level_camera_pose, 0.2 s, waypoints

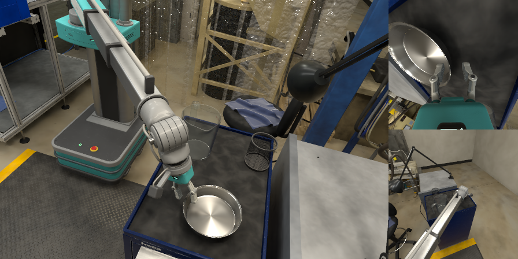R 50 574 421, 30 94 -16, -82 34 45, 35. Camera 609, 8 63 77, 99 -12 0
R512644355530594484418534545035

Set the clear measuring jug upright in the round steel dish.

R514644354530594484418534545000
